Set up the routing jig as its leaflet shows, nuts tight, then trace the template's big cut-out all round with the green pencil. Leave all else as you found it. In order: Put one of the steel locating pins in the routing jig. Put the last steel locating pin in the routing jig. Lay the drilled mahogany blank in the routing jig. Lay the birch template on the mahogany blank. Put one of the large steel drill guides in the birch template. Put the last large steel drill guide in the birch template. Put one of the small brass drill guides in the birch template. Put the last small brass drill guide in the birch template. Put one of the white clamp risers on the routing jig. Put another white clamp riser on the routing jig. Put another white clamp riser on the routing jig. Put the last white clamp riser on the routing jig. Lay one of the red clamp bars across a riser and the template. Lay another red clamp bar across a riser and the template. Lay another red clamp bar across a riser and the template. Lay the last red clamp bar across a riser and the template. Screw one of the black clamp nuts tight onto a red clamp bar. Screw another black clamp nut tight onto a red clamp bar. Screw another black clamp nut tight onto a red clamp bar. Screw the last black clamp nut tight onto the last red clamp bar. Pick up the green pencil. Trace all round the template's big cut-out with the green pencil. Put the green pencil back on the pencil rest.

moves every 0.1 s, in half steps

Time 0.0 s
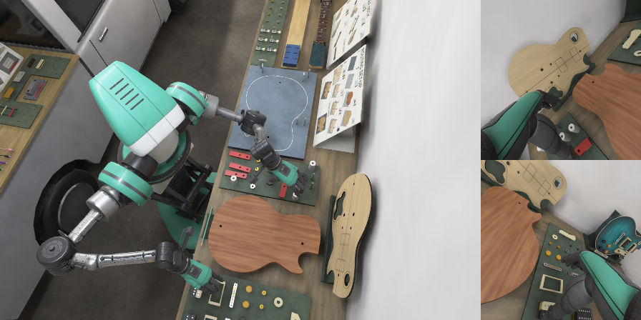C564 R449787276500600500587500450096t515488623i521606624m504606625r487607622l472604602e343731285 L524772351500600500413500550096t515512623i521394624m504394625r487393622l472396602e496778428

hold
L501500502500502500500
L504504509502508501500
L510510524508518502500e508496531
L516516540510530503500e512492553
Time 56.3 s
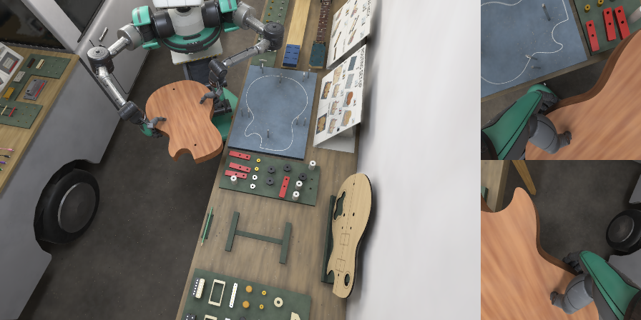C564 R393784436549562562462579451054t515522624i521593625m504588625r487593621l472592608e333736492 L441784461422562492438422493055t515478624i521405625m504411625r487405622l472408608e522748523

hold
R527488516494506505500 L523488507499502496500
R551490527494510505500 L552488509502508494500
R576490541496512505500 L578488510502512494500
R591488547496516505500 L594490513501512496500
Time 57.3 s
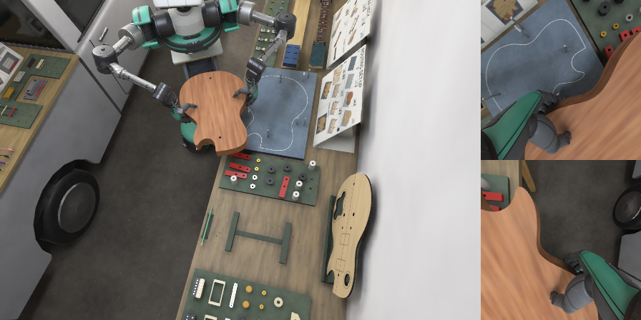C564 R429784453561561550453579461054t516522624i521593625m504588625r487593621l472592608e341733489 L483783466422562510438422506055t515478624i521405625m504411626r487405622l472408608e537750540

R601492548497518503500 L599486516500516492500e516490530
R598492549496518505500 L598490516500514492500
R598488549496516505500t506533489m501486498 L596488513500514494500
R598490549496516505500 L596490515500514494500
R600490550498518506500e582478497 L596488515500514492500
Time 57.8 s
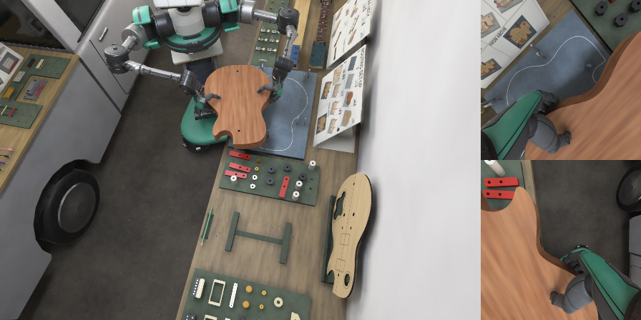C564 R456784465568561541448580469054t516522624i521593625m504588626r487593621l472592608e355731486 L510784470425563522439422515055t515478624i521405625m504411626r487405621l472408608e540750548

R600490550498518506500e589472503 L594488514500516492500
R599490547497518503500 L590488511500516494500
R599490547497518503500 L588486513498514493500
R598488549498518506500 L588484513498514491500
R597486547498516506500e597484524 L586484512500516492500
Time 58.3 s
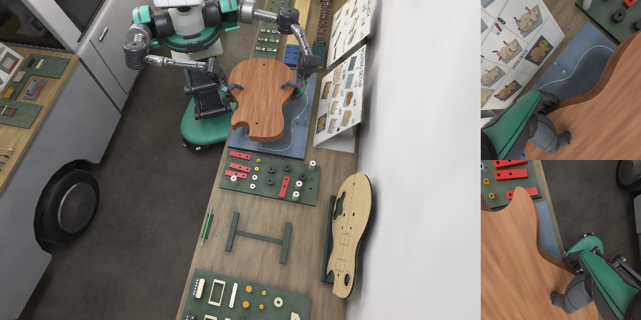C564 R482784476574560531444580478054t515522624i521593625m504588626r487593621l472592608e376728487 L537783474430563533442422524055t515478624i521405625m504411626r487405621l472408608e540749547

R592490543499516504500 L582486511500514494500
R577498537499514504500e581508521 L566494511498512493500
R559508527498512506500e565530512 L545504509498508491500
R533518516e543540504 L519516506498504493500e501500498
R512526508499504504500e523538498 L500526500498502493500e505506506
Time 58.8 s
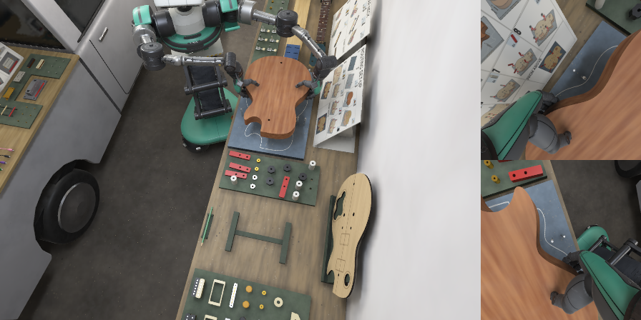C564 R498788483576560525442580483054t515522624i521593625m504588626r487593621l472592608e392733490 L552787476433563539444422528055t515478624i521405625m504411626r487405621l472408608e538749543

R503526503e515528498 L492524500t504467487m500512498r501506501l500503501e507506512
R499520502e513522499 L491518502
R502502501e512508503 L493502502
Re515498506
hold
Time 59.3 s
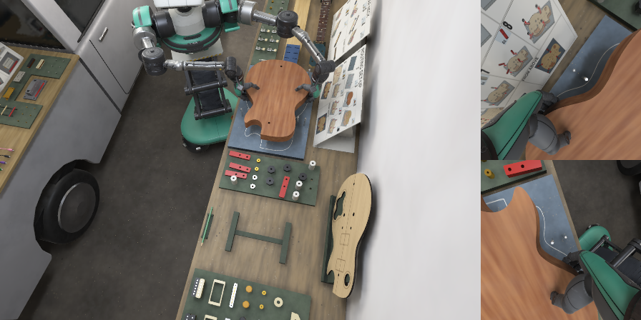C564 R498794483576560525443580483053t515522624i521593625m504588626r487593621l472592608e392739488 L552793476433563539443423528054t514477623i521405625m504410625r487404622l472408608e539750544

hold
hold
R500492500500502506500 L492492500499500496500
R499496502r501492501l500501500e513510504 L492496500
R498498501502502507500e514516502 L490498499501500496500
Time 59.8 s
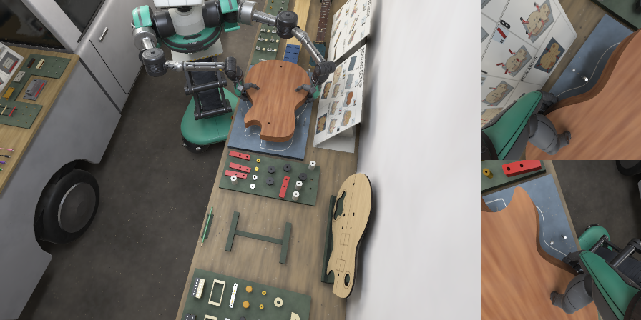C564 R498795483576560525442580484053t515522624i521593625m504588626r487593622l472593608e392740488 L552794476433563540444422528054t514477623i521405625m504410625r487404622l472408608e538751543

R498498501 L490498499
R498500501500502506500r501493500l500502499 L490498499t505468489i500524500r500506500
R499500502 L492498500
R501500502i499479500m500486497r500494500l501494502 L494498500499500496500
R501500502 L494498500
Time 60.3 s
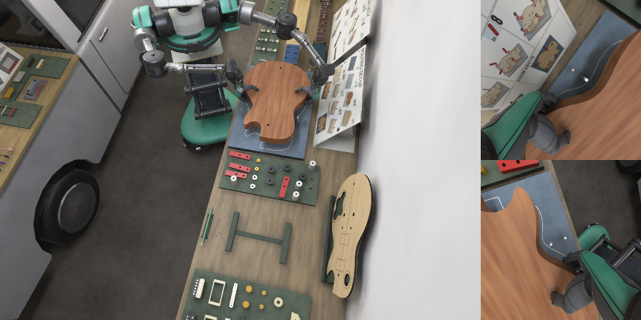C564 R497797483576560525442580485054t515522624i521593625m504588626r488594622l472593608e392743487 L552797476432561541444421527054t515477623i521406625m504411625r487404621l472408608e538752542

R499500502e513510504 L492498500
R499502502r501493500l501497501e513514504 L492498500
Re517508505 L494496500
L494492500
R502494501498502508500
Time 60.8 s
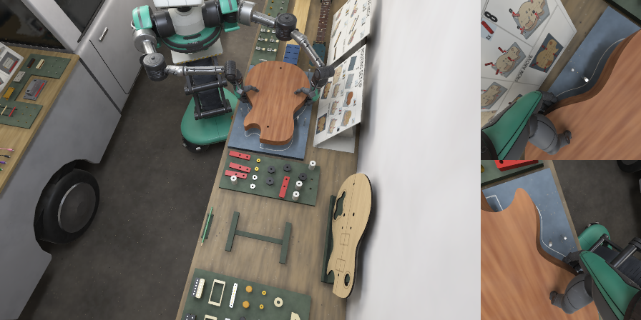C564 R497799483576559526442580485054t516522624i521593625m504588625r488593621l472592608e391746487 L551798476432561541445421526054t516477623i521405625m504411625r487405621l472408608e537752541

hold
hold
R501492502
hold
hold
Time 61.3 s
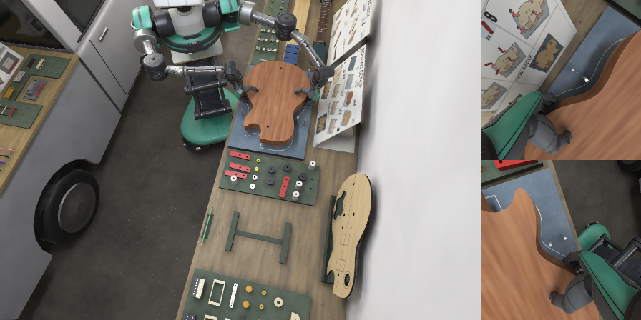C564 R497799483576559526442581486054t516522624i521593625m504588625r488593621l472592608e391746487 L551798476432561541444421526054t516477623i521405625m504411625r487405621l472408608e537752541

R502484501t504533489i499478500r501493500l501498501 L496480501
R502474501 L496470501
R501468502l501500500 L496466501
R501468502 L494466500
R499476502 L494474500
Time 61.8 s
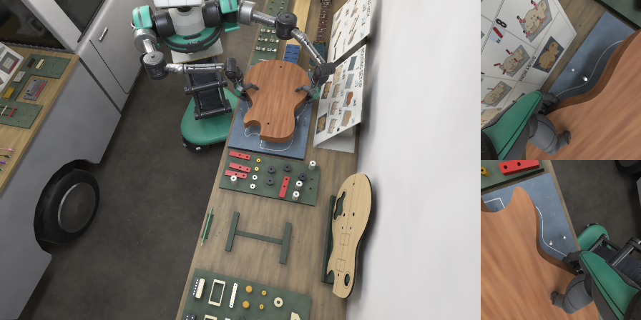C564 R497795483576560525442580485053t514522624i521593625m504588625r488594621l472593608e392744487 L552794476433561541444421527053t514477623i521406625m504411625r487404621l472408608e537751541

R499484502 L494482500
hold
hold
R499492502 L494488500
R499496502t507532489r500492501l500499500 L494492500495500494500
R501500502498502506500 L494498498
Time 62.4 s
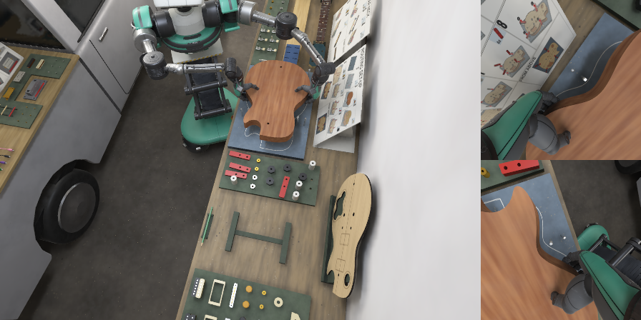C564 R497795483576560525442580485053t514522624i521592625m504588625r488594621l472593608e392744487 L552794476433562540444421527053t514477623i521406625m504411625r487404621l472408608e537751541

R501500502496502507500 L494500498
R501500502t508532489r500492500l500499501 L494500498495502494500
R501500502 L494498498i498522501m500513498r500507501l501503501
R501500502 L494498500
R500500500 L494498500
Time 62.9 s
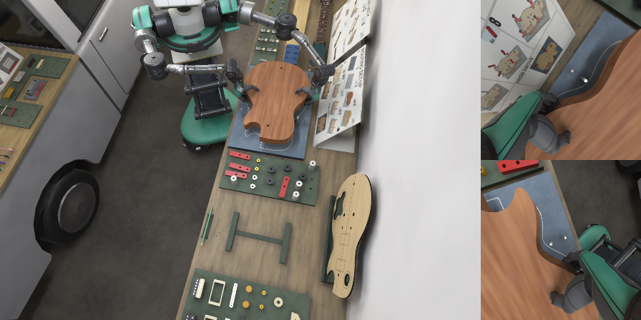C564 R497798483576560524442580484054t516522624i521593625m504588625r487593622l471592608e392745487 L552797475433562541445421528054t515477623i520405625m504411625r487405622l472408608e537752541

R500500500t506532489l500497501 L494498500
R500502500 L494498498
R500500500 L494498498t503469490i500525501r501505500
hold
Rt504532490r501493500l501498501
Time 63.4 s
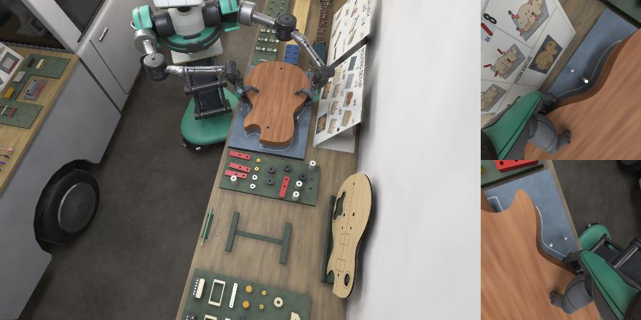C564 R497799483577560524442580485054t517522624i521593625m504588625r487592621l471592608e392747487 L552799475432561541445421528054t516476623i520404625m504411625r487405622l472408608e537753541

R502494501
hold
R501490502t503532490l501500500 L494488498
R501482502 L494480498
R502476501 L494474498
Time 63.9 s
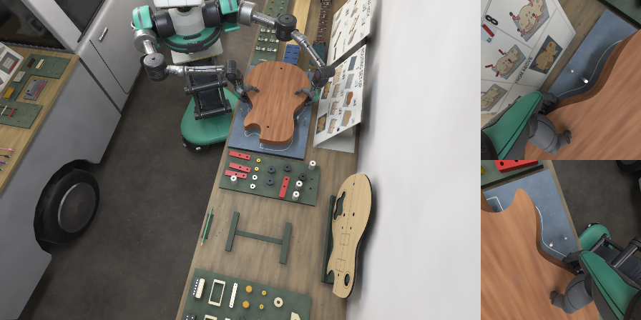C564 R497798483576560524442580485054t516522624i521593625m504588625r487593621l471593608e392746487 L552797475432561541445421528054t516476623i521404625m504411625r487405621l472408608e537752541

R500472500 L496470501
R501472502e518474511 L496470501
R501470502 L494468500
R501472502 L494470500
hold
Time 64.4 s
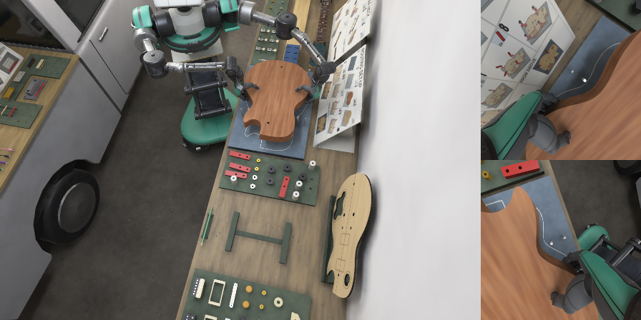C564 R498794483576561524441579484053t514522624i521592625m504588625r488594621l472593608e392743488 L552793475433562540445422529054t514477623i521405625m504411625r487404621l472408608e537751541

hold
Rt507532490r500492501l501500500
hold
L493490502497500495500
R500492506498500508500 L494496507497498497500
R500494508 L495498509
R502494507498500508500
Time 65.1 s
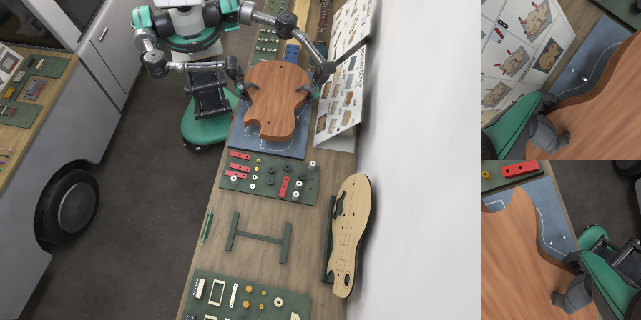C564 R498794483575562523441579484053t514522624i521592625m504588625r487594622l472593608e393743488 L552794476432561539446421529054t514477623i521405625m504411625r487404621l472408608e538751542

R501492504
hold
L492488500
Rt507532490r500493500l499500500
R499494502 L494492500
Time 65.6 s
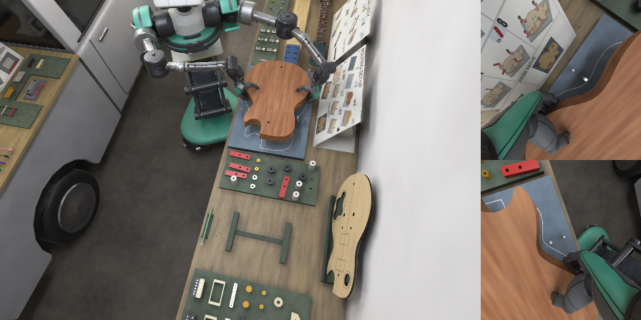C564 R498795484575562523440578483053t514522624i521592625m504588625r487594622l472593608e393743488 L552795476432561539446421529054t514477623i521405625m504410625r487404621l472408608e538752543

R499496502 L494494500t506469489i499523500m501513498l500502501
R499498502 L492494500
R499496502 L492494500
hold
hold
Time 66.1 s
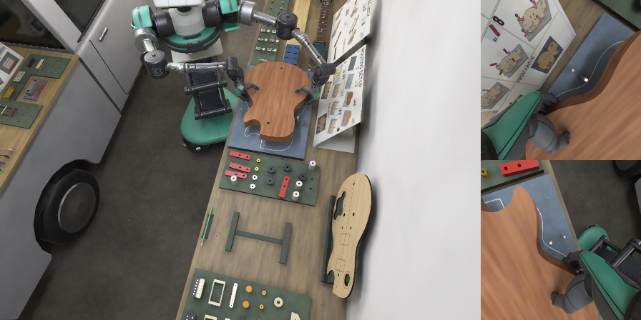C564 R498796484575562523440578483053t514522624i521592625m504588625r487594622l471593608e393743488 L552796476432561539446421529053t514477623i521406625m505411625r487404621l472407608e538752543

hold
R499492502
R499494498501500504500 L492492500
R499498496 L492496500500500494500
R499498496503500505500 L492496500502498494500t507469490
R498498499t508532490r501492501 L492496500
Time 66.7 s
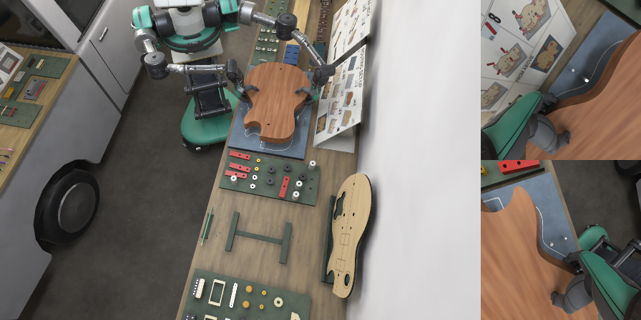C564 R497798483575561525441579484053t514522624i521592625m504588625r487594622l471593608e393745487 L552798476431561540445421527053t514476623i521406625m505410625r487404621l472408608e538753542

R500496500503500505500 L492496498502500494500
R499496502 L492494498
hold
L494490500498500493500
Rr500493500 L493488502
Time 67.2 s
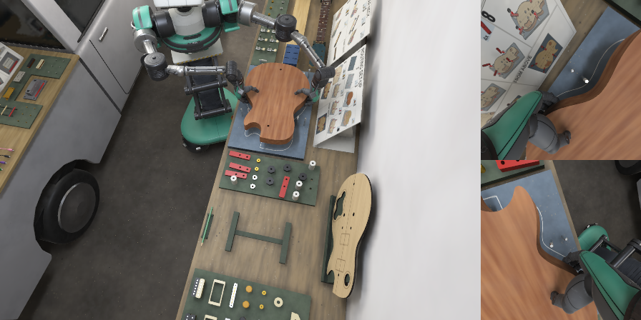C564 R497799483575561526441579485053t515522624i521593625m504588625r488594622l471593608e392746487 L551799475432560541445420526053t514476623i521406625m505410625r487404621l472408608e537753540

R501490502500502506500
hold
hold
R501506502 L494504500
R501522502501502504500 L494522500500500492500
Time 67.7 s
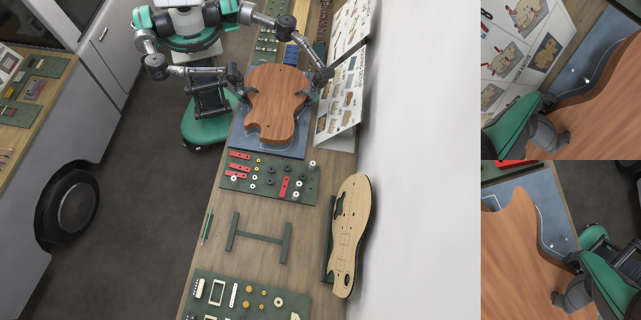C564 R497801483575560526441580486053t514522624i521593625m504588625r488594622l471593608e393747487 L552801476432560541445420526053t514476623i521406625m505410625r487404621l472408608e537753541

R502530501 L494528500
R502526499e515528504 L494524500
R502518501 L494516500
R501510502 L492510500t507469490r499507501
hold
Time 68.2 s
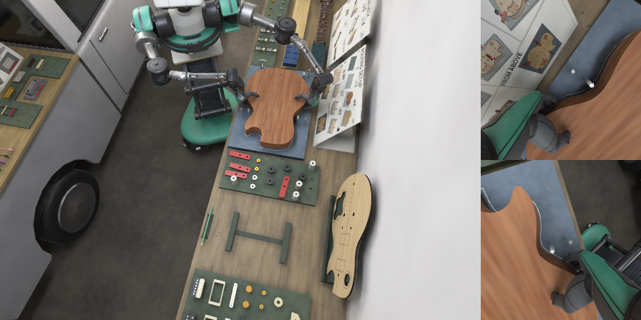C564 R497809482575560527441580486053t514522624i521593625m504588625r488595622l471593608e392753487 L552809476432560542445420525053t514476623i521406625m505410625r487404621l472408608e537757540

hold
Rt509532489m499485497
Lt508469489m500513498r500506500
Rt507524493i499484501m500489498r500494500 Lt506476493i499517501m500510499r500504500
Rt503508499i500494501m500496500r500498500 Lt502492499i499506501m500503500r500501500l500501500
Rt500499500i500500501m501500500r500501500 Lt500501500i500500501m500499500r500499500l500499500
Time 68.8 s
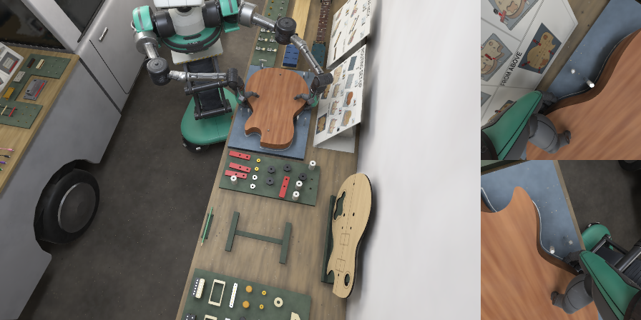C564 R497809482575560527441580486054t514522624i521593625m504589625r487595622l471593608e393754487 L552809476432560542445420525054t515476623i521405625m504410626r487404621l472408608e537757540

Rt500498500i500501500m500501500r500501500l500501499 Lt500502500i500499500m500499500
Rt500498500i500501500m500501500r500501500l500502499 Lt500502500i500499500m500499500r500499500l500498499
Rt501498500i500501500m500501500r500501500l500503499 Lt501502500i500499500m500499500r500499500l500497499
Rt501493500i500503500m500504499r500504500l500503499 Lt501506501i500497501m500497500r500497500l500497499
Rt501486501i500502501m500503500l501504498 Lt501514501r501497501l500496498
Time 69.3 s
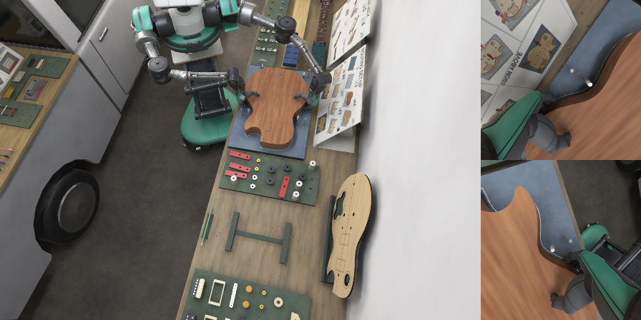C564 R498809483575561526440579486062t514519624i521597624m504594625r487600621l471596607e394753487 L551808476433562541443422526061t515480624i520402625m504406626r486399621l472405607e537757541

R498494499m500503499r501503500l501504498 L498494499t500514500m500498499r501497501
R492496498m500501500l501502499 L503498497t500510500i501499500m500499499l500499500
R487498496i500499501l500499500 L510498495t500504500r500501500l500501500
R483498493r500499500l500497501 L513498491r500503500l500502501
R481496494m500499500r500497500l500497502 L513496491r500504499l500503501
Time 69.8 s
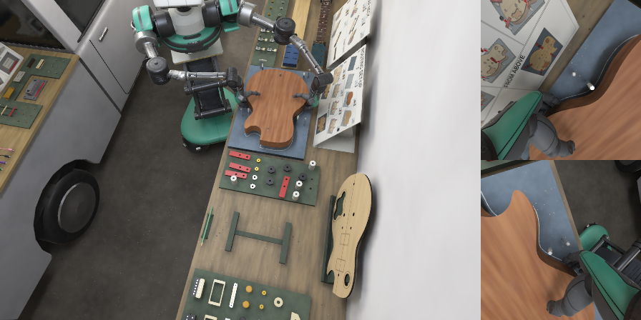C564 R496808482575561526440579487076t515506625i521596626m504598625r488603621l473596606e392753487 L553808474433562541443422526077t515494624i521403626m504401625r487398622l473406607e535757538

R480496496m500498500r500495500l500496502 L513494491m499503500r500504500l500504502
R482492497m500496500r500495500 L512492493m499505500r500504500
R486482498i499500500m500497500r499495500l500496502 L509484496i500501500m500504500r500504500l500503501
R488468497i500498500m500497500r499496500l500497501 L509468498i500503500r500504500
R492450500i500496500m500497500r500496500 L507448498i500504500m500503501r500504500
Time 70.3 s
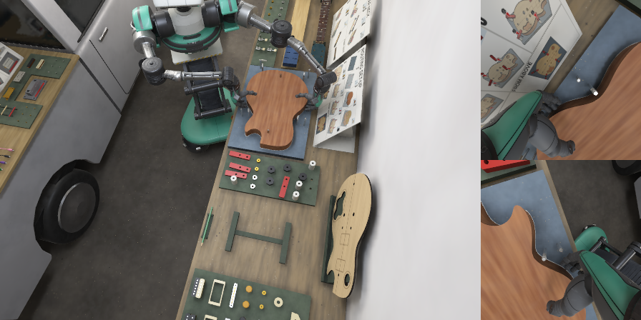C564 R491805481574562526439578486075t515506625i521597626m504595625r487596621l473591609e388751485 L556804473434563541443422526076t515494624i521401626m504405625r487404622l473411609e531754533

R492434500i500495499m500496500r500496500 L502432494i500504500m500503501r500504500
R481422494498500499500i500496499m500496500r500495500 L486420490496498499500i500504500m500504500r500505500
R467420486496502499500i500496500m500495500r500495500e468456497 L467418486492494498500i500504500m500504500r500505500e521466529
R446444478492502500500i500496500 L447442483486488498500i500505500m500504500r500504500e538482555
R428474469488504499500 L428470477480484498500i500505500m500503500e543502560
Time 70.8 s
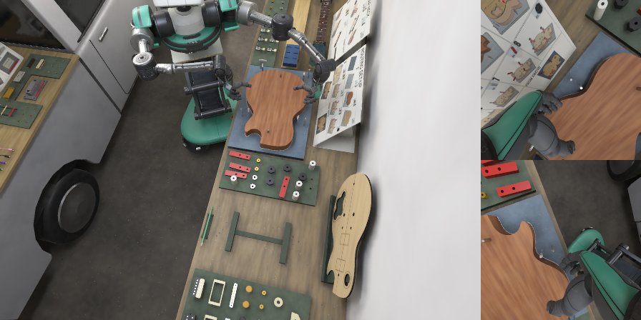C564 R486787478575562524440578485069t515506625i521590625m504589625r487589621l473590609e380742484 L552787469433565536441424527070t515494624i521407626m504410625r487410622l473411609e534747537

R415490461487504501500 L414484473478480498500i500505500e537510559
R408490457485504500500i500499500 L403482470476478497500
R404490458484504499500 L398480471473478499500
R403490460484506499500 L401480469473478499500
R406488458485506500500 L403482468473478499500
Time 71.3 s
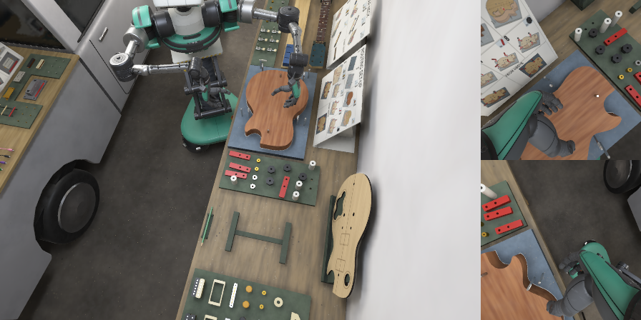C564 R459784466576564510439576476067t515506625i521587625m504588625r487588621l473590609e355740484 L524781460432573505432434532066t515494624i521413626m504412625r488412622l473411609e541749549

R406488456485504500500e417494520 L403484468473478499500
R406488456484504499500e418492526 L403484468474478497500
R406488458484506499500 L403484468474480497500e495494488
R404490458485506500500 L404486466474480497500e491492481
R402488457485506500500 L404486466474478497500e485494471
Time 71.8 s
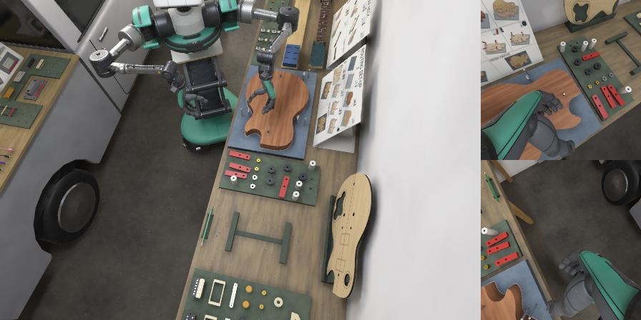C564 R433781453577564497439572468067t515506625i521587625m504588625r487588621l473590609e332740491 L498778449437573473423445532066t515494624i521413626m504412625r488412622l473411609e540749548

R402488457484506499500 L399486467471478498500e480498461
R404490458484504499500 L395486468473478499500e469494447
R406492458485504500500 L404486470478480498500e464492444
R406490458484506499500 L424484476480484496500e466490453
R406492458484506499500 L452490486486490498500
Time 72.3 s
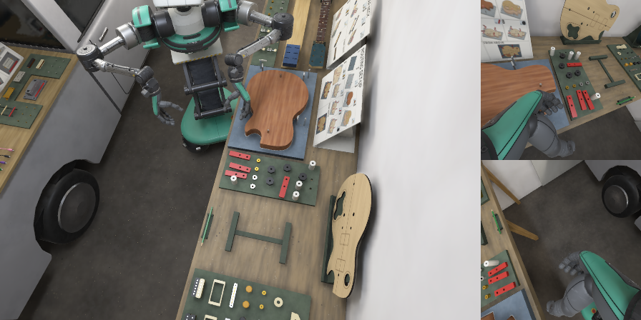C564 R406778441577561483438567460067t515506625i521587625m504588625r487588621l473590609e314744504 L473774440447566447415455529066t515494624i521413626m504412625r488412622l473411609e533747535

R405488460484506499500
R405488460484506499500 L500500500
R406488458484506499500
R406488458485506500500
R404488458484506499500
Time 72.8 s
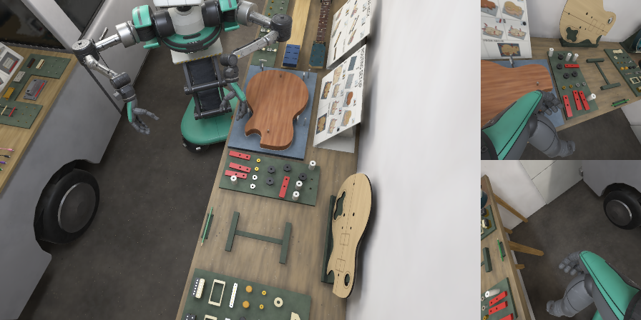C564 R380775429577557471436561453067t515506625i521587625m504588625r487588621l473590609e303748517 L471773439448564444415456528066t515494624i521413626m504412625r488412622l473411609e531747533

R415490461485506500500
R434492470488504499500
R459494482492502500500
R483498493
hold
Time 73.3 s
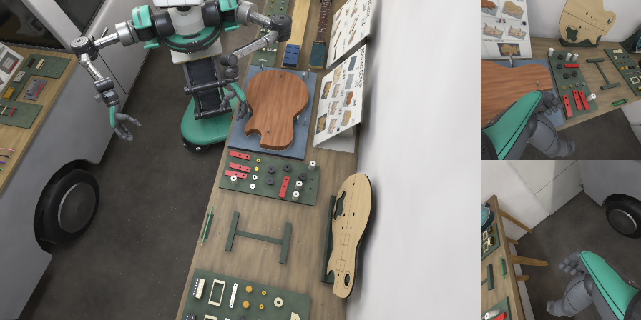C564 R365773421576554464435557450067t515506625i521587625m504588625r487588621l473590609e300750523 L470773439448564444415456528066t515494624i521413626m504412625r488412622l473411609e531747533

R502500501500502500500
hold
hold
B501499501
R500498500 B504497504
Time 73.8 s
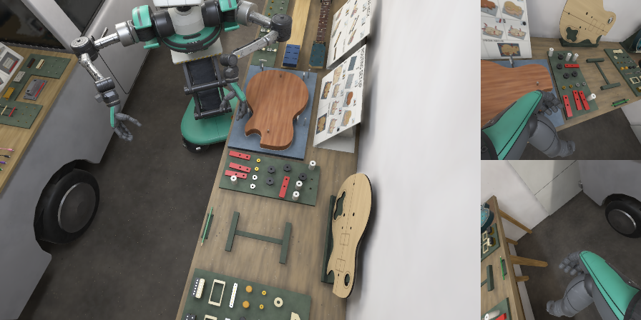C564 R365773421576554463435557450067t515506625i521587625m504588625r487588621l473590609e300750523 L471773439448564444415456528066t515494624i521413626m504412625r488412622l473411609e531747533

B509493509
B514489515
B519486519
B523483523
B526480527
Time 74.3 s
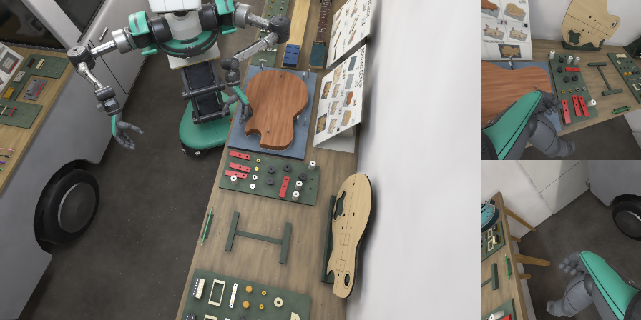C564 R370773409578554467438557446067t515506625i521587625m504588625r487588621l473590609e299750506 L475773433451564441413456523066t515494624i521413626m504412625r488412622l473411609e530747530

B529478531
B533475534
B536473536
B538472538
B540471541
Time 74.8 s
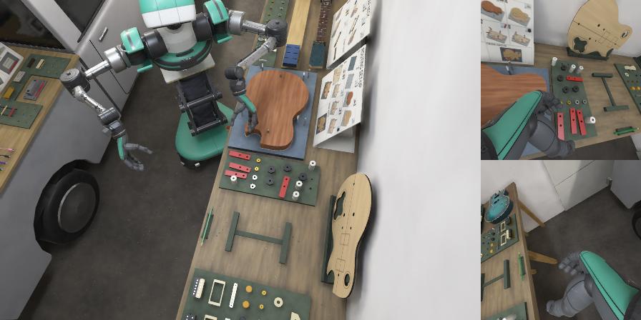C564 R384773383581554478446557439067t515506625i521587625m504588625r487588621l473590609e301750470 L484773420460564435411456512066t515494624i521413626m504412625r488412622l473411609e526747524

B542470542
B542470542
B541470542
B541470542
B540470541
